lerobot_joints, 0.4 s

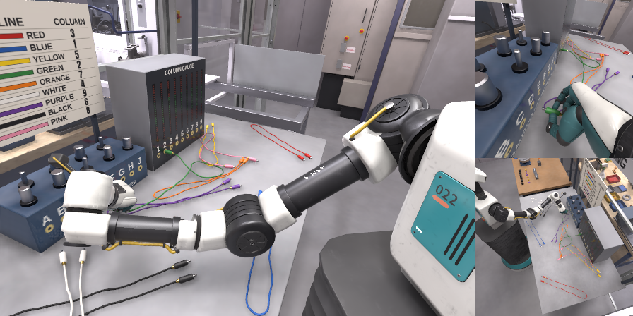R joints 48 2 54 -44 -97 126, 607 -394 38, 40 -27 -88, -56 -83 0, 2, tips 18 34 106, 19 57 108, 7 45 62, -10 43 56, -22 42 51. Torso joints 315. Base. Camera 399 192 515, -18 -86 -48, -98 17 8
{"j1.pos": 48.4, "j2.pos": 2.4, "j3.pos": 54.1, "j4.pos": -44.2, "j5.pos": -96.6, "j6.pos": 125.9, "grip.pos": 2, "thumb_x.pos": 17.8, "thumb_y.pos": 34.2, "thumb_z.pos": 106.2, "index_x.pos": 18.5, "index_y.pos": 56.7, "index_z.pos": 107.8, "middle_x.pos": 6.7, "middle_y.pos": 45.3, "middle_z.pos": 62.2, "ring_x.pos": -10.4, "ring_y.pos": 42.8, "ring_z.pos": 55.7, "little_x.pos": -21.9, "little_y.pos": 42.1, "little_z.pos": 50.8, "t1.pos": 315.4, "forward.pos": 0.0, "left.pos": 0.0, "turn_left.pos": 0.0}

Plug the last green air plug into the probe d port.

{"j1.pos": 52.7, "j2.pos": 3.4, "j3.pos": 46.3, "j4.pos": -43.3, "j5.pos": -93.4, "j6.pos": 127.8, "grip.pos": 0, "thumb_x.pos": 18.7, "thumb_y.pos": 40.0, "thumb_z.pos": 103.4, "index_x.pos": 19.7, "index_y.pos": 50.7, "index_z.pos": 104.8, "middle_x.pos": 6.7, "middle_y.pos": 45.3, "middle_z.pos": 62.1, "ring_x.pos": -10.6, "ring_y.pos": 43.0, "ring_z.pos": 55.3, "little_x.pos": -21.5, "little_y.pos": 42.1, "little_z.pos": 51.0, "t1.pos": 315.5, "forward.pos": 0.0, "left.pos": 0.0, "turn_left.pos": 0.0}
